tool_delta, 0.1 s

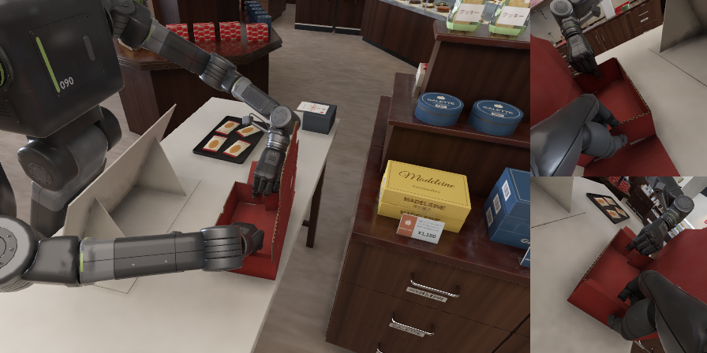R -54 616 474, 5 99 9, 21 -10 97, 7, tips 16 32 124, 16 62 124, 7 46 61, -10 44 55, -22 42 51. L -23 620 705, -25 97 -5, 18 10 98, 0, tips 14 -40 124, 16 -53 126, 6 -45 63, -10 -39 73, -20 -39 64. Base. Camera 1470, 0 62 78, 100 -1 0

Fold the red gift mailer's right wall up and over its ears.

R502500504500500500493t500506498i500500499m500499502r500499501l500500500 L501501503500500500500t501488496i502513495m500500500r500500499l500500500
